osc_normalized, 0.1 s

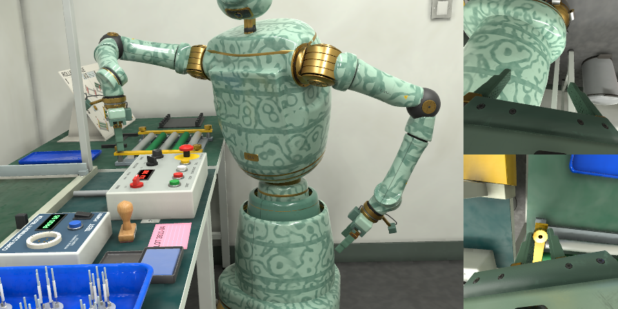R 483 -249 821, -1 0 -100, -50 -86 1, 26. L 27 258 485, 23 -59 -77, 93 37 -1, 110. Base. Camera 1315 1019 1165, -70 -67 -25, -68 73 -4

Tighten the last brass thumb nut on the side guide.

[0.000, 0.000, 0.000, 0.000, -0.003, -0.257, 0.66, 0.000, 0.000, 0.000, 0.000, 0.000, 0.000, -1.00, 0.000, 0.000, 0.000]
